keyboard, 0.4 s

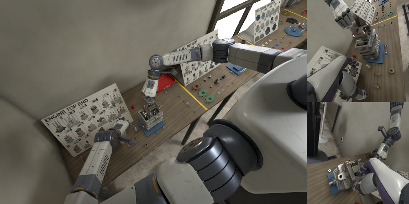R -6 724 476, 0 100 0, -30 0 -95, 13, tips 15 27 124, 15 67 126, 7 44 75, -10 40 66, -21 39 59. L -152 781 296, 0 100 0, -22 0 -98, 81, tips 15 2 124, 24 -95 125, 6 -95 125, -10 -40 66, -21 -39 59. Base. Camera 950, 0 84 54, 100 0 0

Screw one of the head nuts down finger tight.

R> x8 thumb 0 5 0 index 1 -7 0
